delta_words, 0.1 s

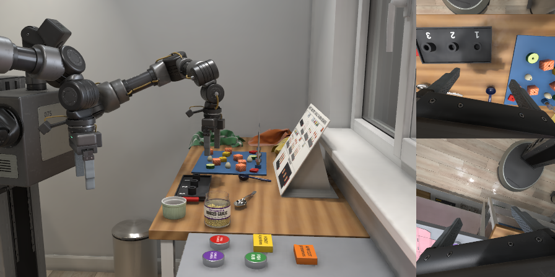R -310 328 1059, 0 100 0, -45 0 89, 110. L 14 383 1589, 0 100 0, 31 0 95, 110. Base. Camera 511, 0 21 98, 100 0 0

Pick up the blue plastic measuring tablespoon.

R right 0 tipaway 0 L right 0 B502500501
